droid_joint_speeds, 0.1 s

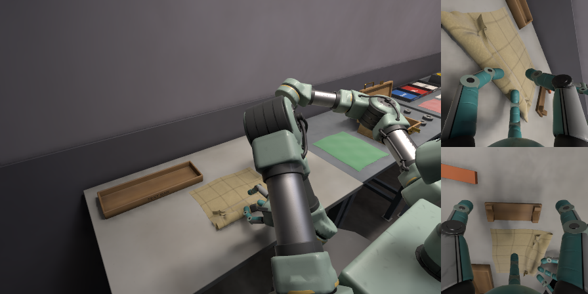R joints 109 37 -97 86 -115 117 37, 544 -229 93, 0 0 -100, -88 47 0, 142, tips 0 -83 146, 71 41 147, -71 41 146. L joints 130 -17 -130 140 -164 107 131, 433 -13 47, 89 -3 -46, 46 -2 89, 44, tips 0 30 146, 26 -14 146, -26 -14 146. Torso joints 255. Base. Camera 47 394 618, 68 -48 -55, -56 -83 2

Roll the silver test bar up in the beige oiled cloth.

[0.00, 0.00, 0.00, 0.00, 0.00, 0.00, 0.00, 0.00, 0.000, 0.000, 0.000, 0.000, 0.000, 0.000, 0.000, 0.000, 0.000, 0.00, 0.00, 0.00, 0.00, 0.00, 0.00, 0.00, 0.68, 0.000, 0.000, 0.000, 0.010, -0.002, -0.002, 0.000, 0.000, 0.000, 0.000, 0.000, 0.000, 0.00]
